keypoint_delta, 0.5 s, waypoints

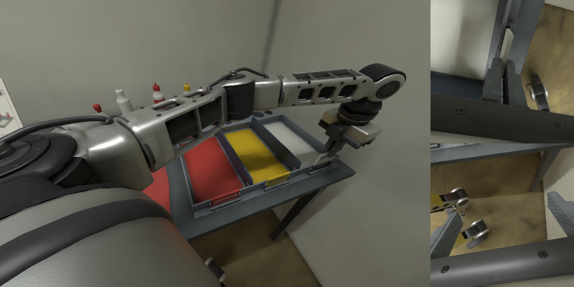R 354 183 53, -25 84 49, 89 0 45, 110. L 347 314 311, 10 99 4, 34 0 -94, 4. Base. Head 42 42. Camera 1229, 0 67 74, 100 0 0

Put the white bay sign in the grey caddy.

R500500500 L498512500498500504501500495 B500500500
